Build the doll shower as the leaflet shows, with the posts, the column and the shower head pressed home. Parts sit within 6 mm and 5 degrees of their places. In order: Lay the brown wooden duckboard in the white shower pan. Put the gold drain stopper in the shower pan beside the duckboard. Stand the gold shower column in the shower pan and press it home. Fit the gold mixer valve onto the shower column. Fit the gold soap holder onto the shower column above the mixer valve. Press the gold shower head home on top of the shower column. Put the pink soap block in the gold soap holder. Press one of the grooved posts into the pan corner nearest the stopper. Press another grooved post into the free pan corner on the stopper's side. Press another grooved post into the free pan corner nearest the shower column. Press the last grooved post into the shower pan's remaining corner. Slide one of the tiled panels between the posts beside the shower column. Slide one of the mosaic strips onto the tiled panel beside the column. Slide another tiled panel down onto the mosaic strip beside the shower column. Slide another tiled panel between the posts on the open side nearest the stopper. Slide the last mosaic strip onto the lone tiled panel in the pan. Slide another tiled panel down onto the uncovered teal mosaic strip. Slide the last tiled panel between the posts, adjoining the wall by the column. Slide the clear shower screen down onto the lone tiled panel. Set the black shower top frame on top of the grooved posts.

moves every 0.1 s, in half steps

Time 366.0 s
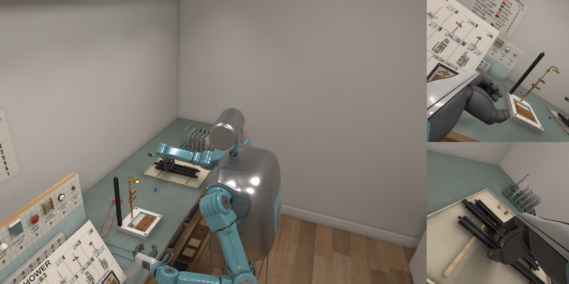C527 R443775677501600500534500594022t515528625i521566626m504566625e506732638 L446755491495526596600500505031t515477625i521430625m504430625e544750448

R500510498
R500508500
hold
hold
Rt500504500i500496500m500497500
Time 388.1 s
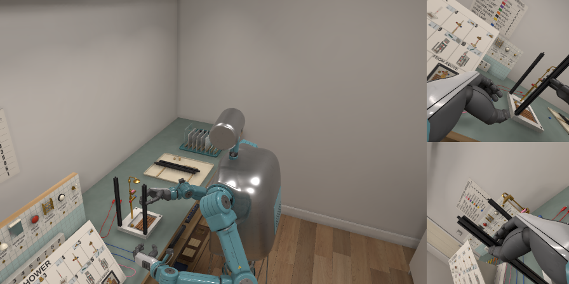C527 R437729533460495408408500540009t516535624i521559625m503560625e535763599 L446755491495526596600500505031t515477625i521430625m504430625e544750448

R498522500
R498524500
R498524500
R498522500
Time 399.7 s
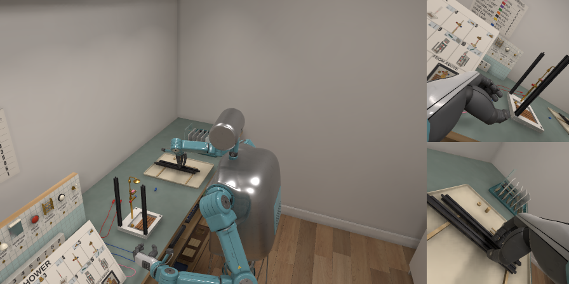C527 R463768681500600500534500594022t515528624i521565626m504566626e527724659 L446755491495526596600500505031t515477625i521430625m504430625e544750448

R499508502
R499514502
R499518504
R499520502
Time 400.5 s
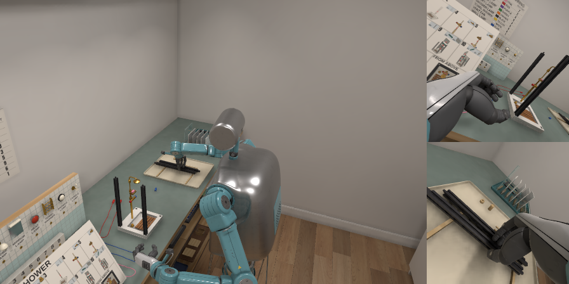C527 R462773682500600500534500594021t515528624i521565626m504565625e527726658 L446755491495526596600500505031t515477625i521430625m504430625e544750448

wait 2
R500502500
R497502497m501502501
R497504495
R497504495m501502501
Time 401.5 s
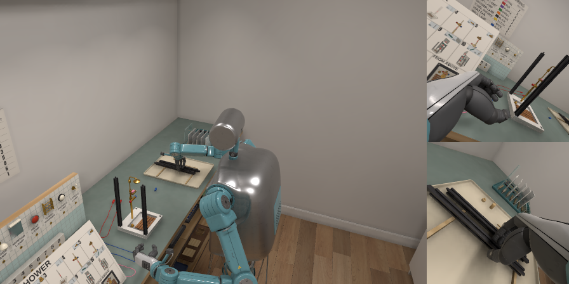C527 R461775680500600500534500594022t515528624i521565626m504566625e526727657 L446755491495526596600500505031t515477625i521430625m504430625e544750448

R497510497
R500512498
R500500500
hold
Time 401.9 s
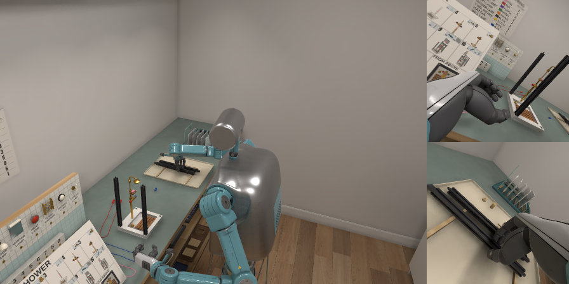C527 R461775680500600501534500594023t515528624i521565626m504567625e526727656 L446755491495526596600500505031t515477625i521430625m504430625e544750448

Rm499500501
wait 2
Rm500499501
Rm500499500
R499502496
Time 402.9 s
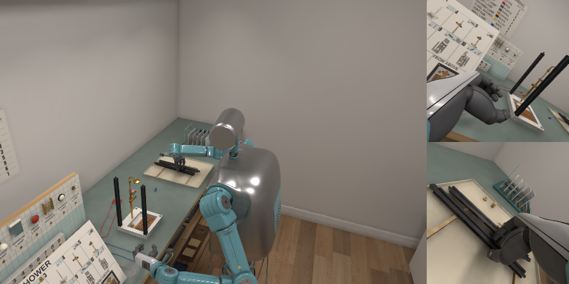C527 R461775679500600500534500594022t515528624i521565626m504565626e525727656 L446755491495526596600500505031t515477625i521430625m504430625e544750448

R499508496
R500510498
R500512500m501501500
R500508500
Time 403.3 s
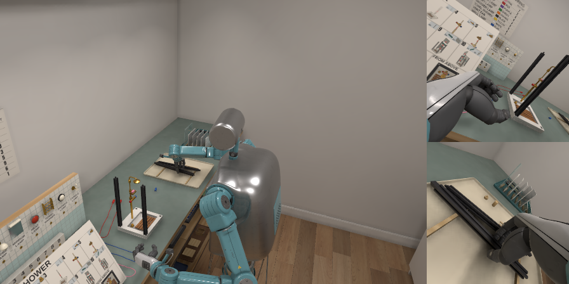C527 R460777678500600500534500594022t515528624i521565626m504565625e525728655 L446755491495526596600500505031t515477625i521430625m504430625e544750448

Rm500501500
hold
hold
Rt500503500i500496500m500497500
Rt500505500i500494500m500495500
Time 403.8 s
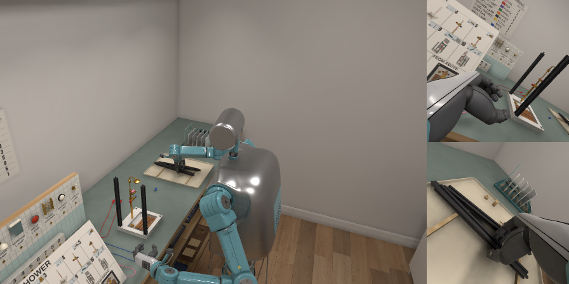C527 R460777678500600500534500594020t515529624i521564626m504565625e525728655 L446755491495526596600500505031t515477625i521430625m504430625e544750448

Rt500505500i500494500m500495500
Rt500505500i500493500m500495500
Rt500500499i500498500m500495500
Ri500499499m500495500
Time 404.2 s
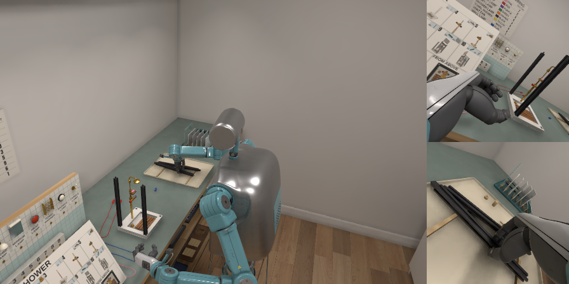C527 R460777678499600500534500594013t515531625i521560627m504559626e525728655 L446755491495526596600500505031t515477625i521430625m504430625e544750448

Rt500503499i500495498m500499499
Rt501512497i500491497m500499498
Rt502520495i499487496m500497498
Rt502524492i499484495m500494498
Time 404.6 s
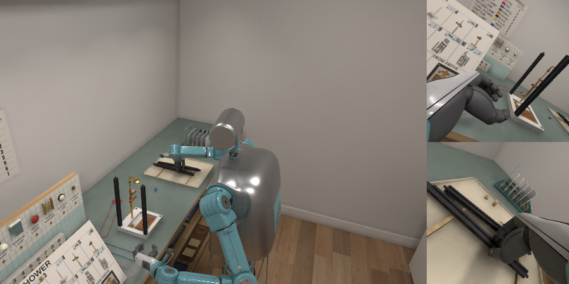C527 R460777678500600500534500594011t515532624i521558626m504559625e525728655 L446755491495526596600500505031t515477625i521430625m504430625e544750448

Ri499484494m501493497
hold
hold
R500496500t503522492m500493497
R500490500
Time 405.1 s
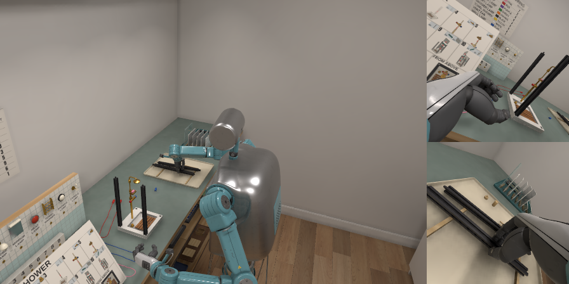C527 R460776678500600500534500594010t515533624i522558626m505558625e525728655 L446755491495526596600500505031t515477625i521430625m504430625e544750448

R500484500
R500478500
R500474500
R500472500
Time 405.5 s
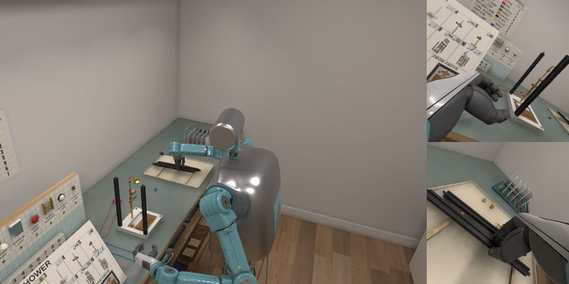C527 R460772678499600500534500594010t515533624i522558626m504558625e525727656 L446755491495526596600500505031t515477625i521430625m504430625e544750448

R500474502
R500480502
R500488500
hold
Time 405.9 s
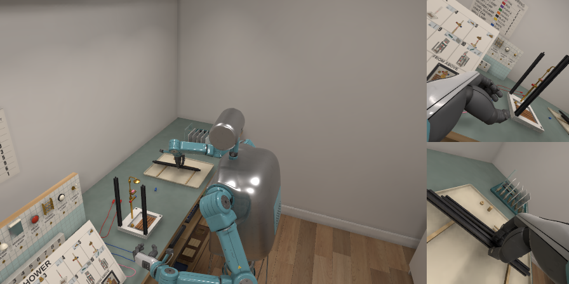C527 R461768678500600500534500594010t515533624i522558626m504558625e525726657 L446755491495526596600500505031t515477625i521430625m504430625e544750448

hold
hold
R500494500
R500486498
R497474497500498500500e496484507
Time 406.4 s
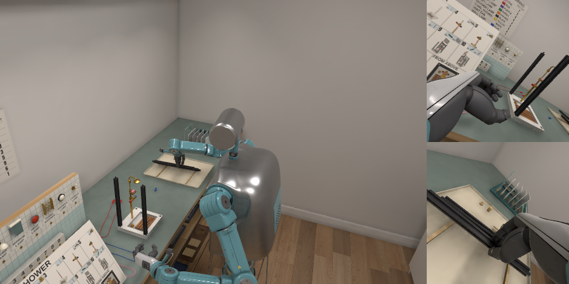C527 R460767678500600500534500594010t515533624i522558626m504558625e525725657 L446755491495526596600500505031t515477625i521430625m504430625e544750448

R497464495500496500500t504522492e496468516
R496462491500492500500e499462519
R495462487500486500500
R490468484500478498500e501476510
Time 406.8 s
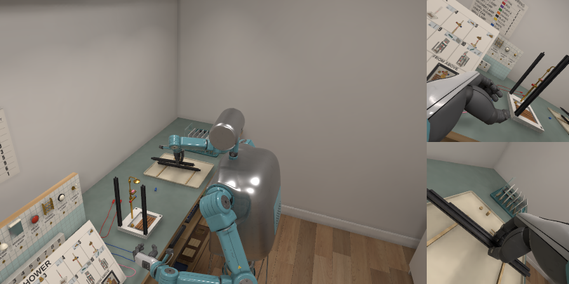C527 R460760676499600500529500596010t515533624i522558626m504558625e525719660 L446755491495526596600500505031t515477625i521430625m504430625e544750448

R487474481498472499500
R484480477498468500500
R485484475500466500500
R486482477500466500500
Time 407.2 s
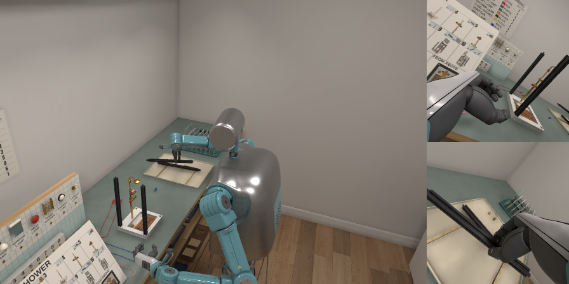C527 R457755672500600500508500600010t515533624i522558626m504558625e526716662 L446755491495526596600500505031t515477625i521430625m504430625e544750448

R484480479500466500500
R484482477500464500500
R486484477500464500500
R486484477500466500500
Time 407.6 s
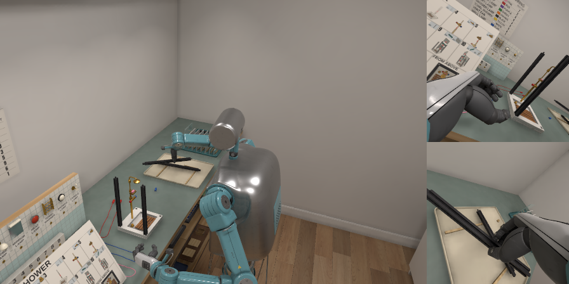C527 R453751666501600500479500598010t515533624i522558626m504558625e527714663 L446755491495526596600500505031t515477625i521430625m504430625e544750448

R486482477500466500500
R486482477500466500500
R486482477502466500500e504486507
R486484477505466497500t505523492
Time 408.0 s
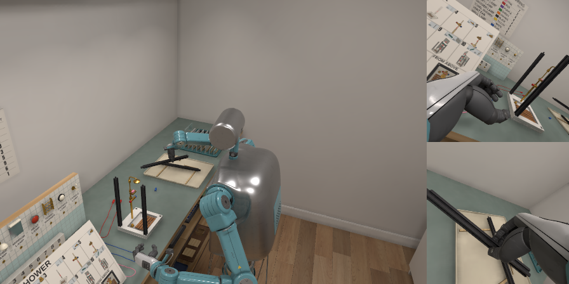C527 R450747661501600501455499589010t515533624i522558626m504558625e528712664 L446755491495526596600500505031t515477625i521430625m504430625e544750448

R486484477507466494500
R485484475507466494500
R486482477507466496500
R486484477509466496500
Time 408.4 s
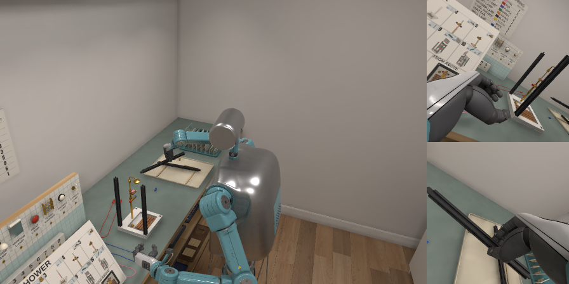C527 R447744656504600508434497575010t516533625i522558626m504558625e527711665 L446755491495526596600500505031t515477625i521430625m504430625e544750448

R488484476509468496500
R485482475509468494500
R486482477509466494500
R486482477509466494500
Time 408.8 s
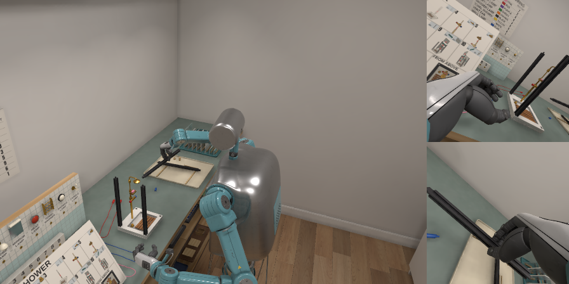C527 R444740652505599516418495556010t517533625i522558626m504558625e525709664 L446755491495526596600500505031t515477625i521430625m504430625e544750448

R488484476509468496500
R487484474509468496500t502523491
R487484474509466494500e492484500
R487482474509466494500
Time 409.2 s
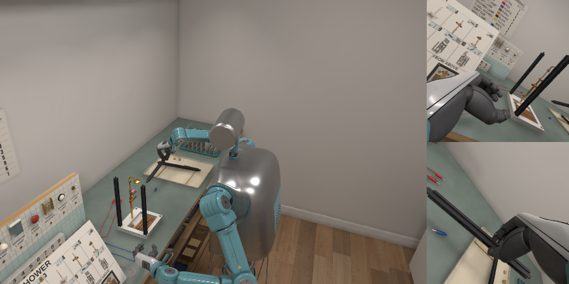C527 R442737647505597523407496537010t516533625i522558626m504558625e524707664 L446755491495526596600500505031t515477625i521430625m504430625e544750448

R488482476509466494500
R488484476509466496500
R488484476509468496500
R487484474510468498500
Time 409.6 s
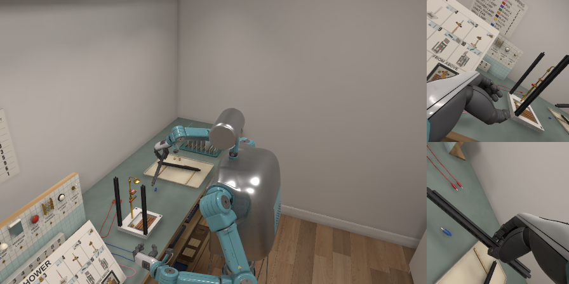C527 R439733642501595532401498510010t516533624i522558626m504558625e521704664 L446755491495526596600500505031t515477625i521430625m504430625e544750448

R487486472512470499500
R486486470516472504500
R484486471518472506500
R484486469518472508500
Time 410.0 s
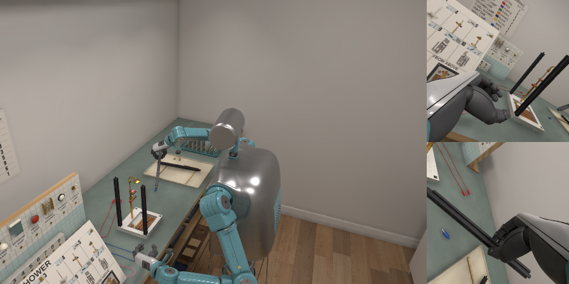C527 R435730636492591542401497488010t516533624i522558626m504558625e519704663 L446755491495526596600500505031t515477625i521430625m504430625e544750448

R486488469521474509500
R486488469521474511500
R486488469519474512500
R484488469519472510500
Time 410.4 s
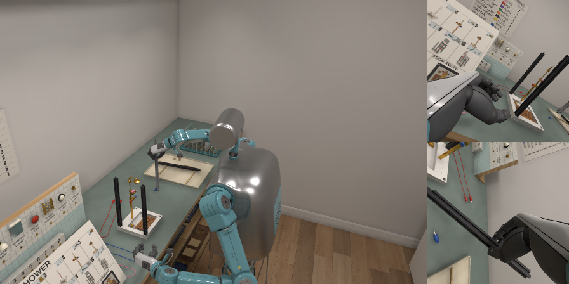C527 R432727631478583551405493470010t516533624i522558626m504558625e517704661 L446755491495526596600500505031t515477625i521430625m504430625e544750448

R484488469521472509500
R484488471521474509500
R484490471521474509500e496492499
R484490471519474512500
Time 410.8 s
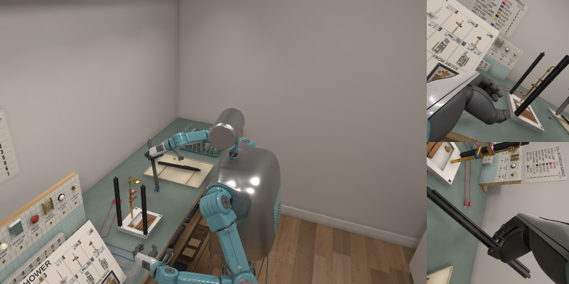C527 R427724624460571558414494449010t516533624i522558626m504558625e516703661 L446755491495526596600500505031t515477625i521430625m504430625e544750448

R485490473519474512500
R485490473521474509500
R485488473521472509500
R486488469519474512500
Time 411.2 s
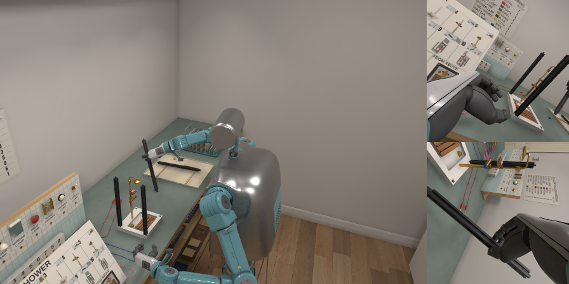C527 R423721618443559558427497432010t516533624i522558626m504558625e515702660 L446755491495526596600500505031t515477625i521430625m504430625e544750448

R488492468518476514500
R491500463519476516500
R492504459517478518500
R494508454516480523500
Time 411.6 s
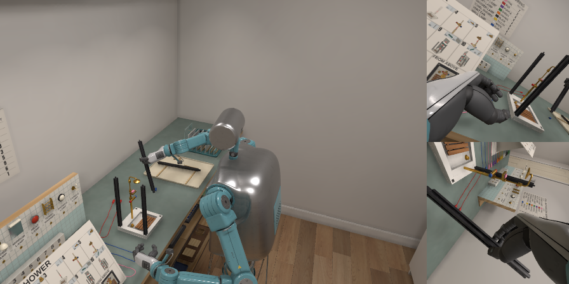C527 R421720610428543554440499420010t516533624i522558626m504558625e514705659 L446755491495526596600500505031t515477625i521430625m504430625e544750448

R496510452515480525500
R498510451515480525500
R498510451515482527500
R496510452515482527500e494534485
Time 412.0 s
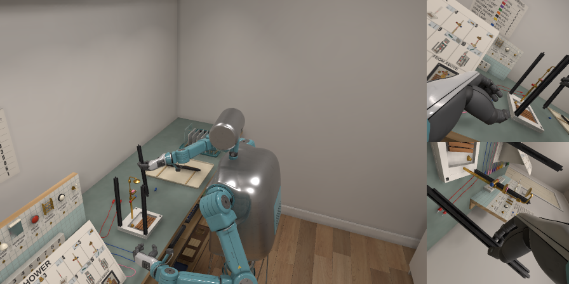C527 R419721599414523547452498412010t516533624i522558626m504558625e513712656 L446755491495526596600500505031t515477625i521430625m504430625e544750448

R496512452515482525500
R496512453512484522500
R495510456509486518500
R493510458507490513500
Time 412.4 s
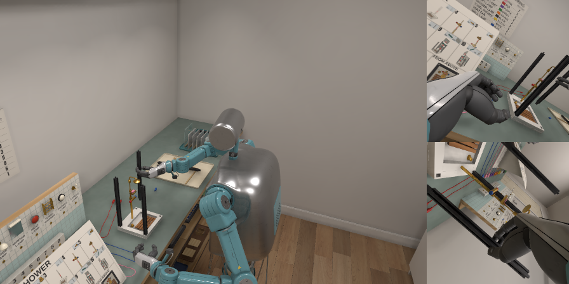C527 R418723590408506538462499408010t516533624i522558626m504558625e512719653 L446755491495526596600500505031t515477625i521430625m504430625e544750448

R493512463504496507500
R493510465501498504500
R492508467
R493510473
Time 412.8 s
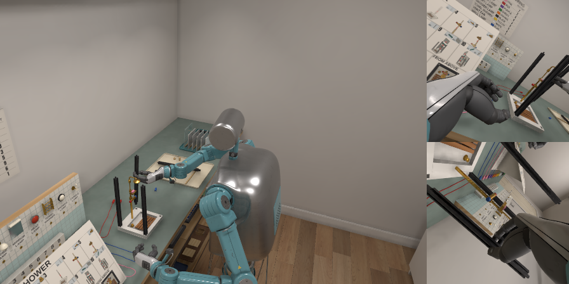C527 R416725581406500535465499406010t516533624i522558626m504558625e509724647 L446755491495526596600500505031t515477625i521430625m504430625e544750448

R494508477
R497506482
R497504488
hold
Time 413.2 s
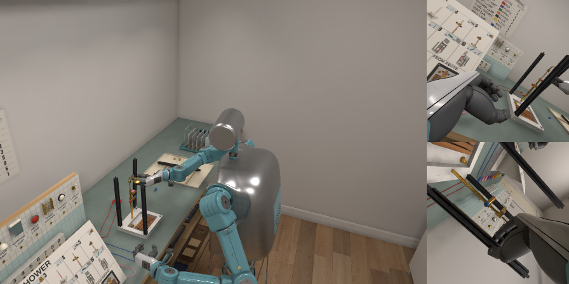C527 R415726577406500535465499406010t516533624i522558626m504558625e506725644 L446755491495526596600500505031t515477625i521430625m504430625e544750448

hold
hold
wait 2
R500500500501500498500
Re492486500
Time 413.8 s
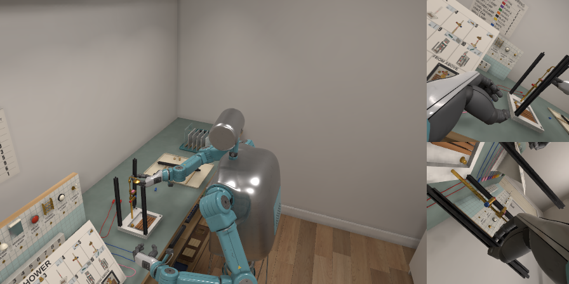C527 R415726577406500535465500406010t516533624i522558626m504558625e506725644 L446755491495526596600500505031t515477625i521430625m504430625e544750448

R498498499503502495500t501522492
R498500499502504493500
R498500499502504493500
R500502498
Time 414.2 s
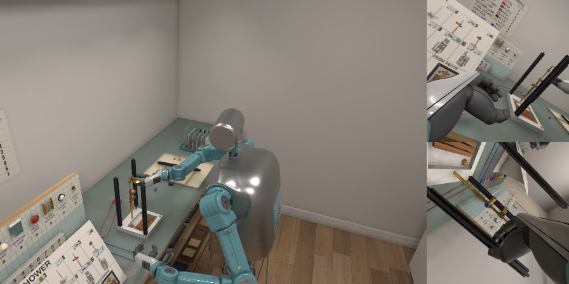C527 R415726577407504537463503407010t515533624i522558626m504558625e504723644 L446755491495526596600500505031t515477625i521430625m504430625e544750448

R500504498501502496500
R500506498
R498504500
R500504500
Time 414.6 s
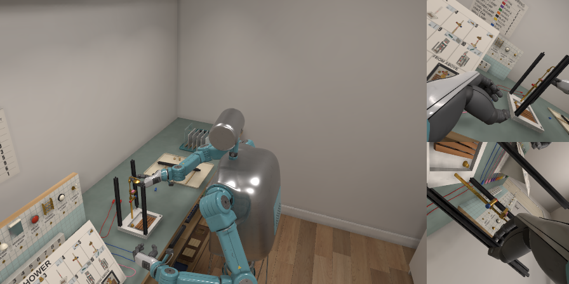C527 R415727577408505538462504407010t515533624i522558626m504558625e504722643 L446755491495526596600500505031t515477625i521430625m504430625e544750448

hold
hold
R500500500
hold
hold
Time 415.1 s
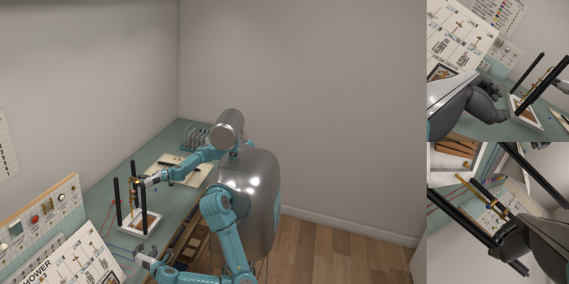C527 R415728577408505538462504407010t515533624i522558626m504558625e504723643 L446755491495526596600500505031t515477625i521430625m504430625e544750448

R497502495
R494504491
hold
R497500497t503522492
